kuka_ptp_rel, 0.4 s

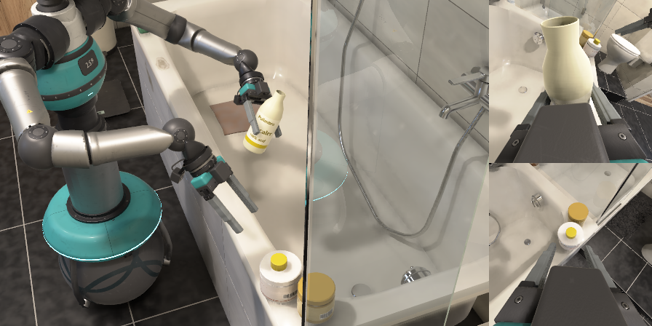R joints 79 45 -85 87 -129 60 -125, 606 -208 757, 64 -3 -77, -5 -100 0, 58. L joints 13 49 -22 94 100 -40 -27, 488 175 685, 58 -69 -42, -51 -72 47, 65. Torso joints 51. Camera 1058 -1075 1727, -35 68 -64, 90 43 -4

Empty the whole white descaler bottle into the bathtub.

L: PTP_REL {A1 0.91, A2 1.29, A3 -3.12, A4 -1.12, A5 3.55, A6 2.45, A7 26.51}
L: GRIP(55.3)
